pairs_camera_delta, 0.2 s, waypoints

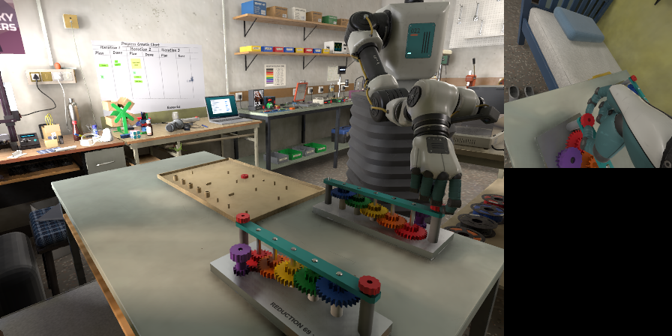R 348 79 569, 1 95 30, -28 29 -91, 8, tips 13 31 108, 22 64 109, 6 45 71, -10 42 62, -21 40 56. Base. Camera 1160, -3 -95 -30

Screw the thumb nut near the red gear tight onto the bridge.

position x=+0 y=+1 z=-1 rotation rx=+0.1 ry=+0.0 rz=+0.0 grip=-8 thumb thumb_x=+6 thumb_y=+4 thumb_z=-3 index index_x=-4 index_y=-6 index_z=-3 middle middle_x=+0 middle_y=+0 middle_z=-1 ring ring_x=+0 ring_y=+0 ring_z=+0 little little_x=+1 little_y=+0 little_z=-1 | base forward=+0 left=+0 turn_left=+0.0
